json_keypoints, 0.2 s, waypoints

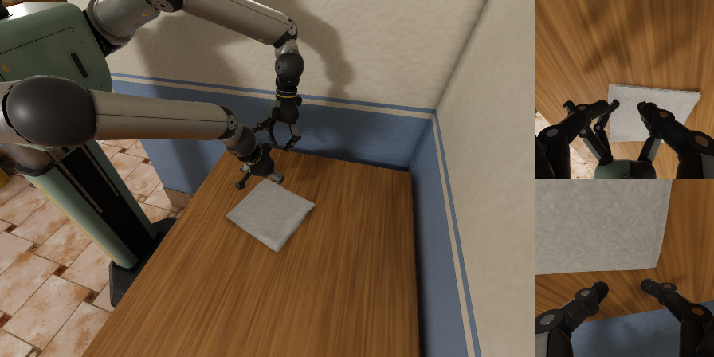R 596 149 49, 15 41 -90, -95 32 -1, 34, tips 0 -27 145, 23 103 129, 0 25 146, -23 103 129. L 610 223 131, -6 -18 -98, 95 -33 0, 34, tips 0 27 145, 23 -103 129, 0 -25 146, -23 -103 129. Camera 809 -389 641, -27 64 -72, 94 33 -6
{"right": {"points": [578.0, 100.2, 157.2, 621.6, 140.3, 49.4, 570.7, 157.7, 48.7], "thumb": [0.0, -26.7, 144.7], "index": [23.0, 102.7, 128.9], "middle": [0.0, 24.8, 146.2], "ring": [-23.0, 102.7, 128.9]}, "left": {"points": [617.3, 244.7, 249.2, 635.1, 214.0, 131.4, 584.2, 231.5, 131.5], "thumb": [0.0, 26.8, 144.8], "index": [23.0, -102.8, 128.9], "middle": [0.0, -24.6, 146.5], "ring": [-23.0, -102.6, 129.0]}}

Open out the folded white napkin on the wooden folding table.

{"right": {"points": [579.5, 99.4, 154.6, 623.5, 139.4, 46.9, 572.4, 157.4, 46.3], "thumb": [0.0, -26.4, 144.7], "index": [23.0, 103.4, 128.0], "middle": [0.0, 25.8, 146.4], "ring": [-23.0, 103.4, 128.0]}, "left": {"points": [617.5, 244.8, 249.0, 635.4, 214.1, 131.3, 584.2, 231.7, 131.3], "thumb": [0.0, 26.7, 144.9], "middle": [0.0, -25.4, 146.8], "ring": [-23.0, -102.9, 128.6]}}
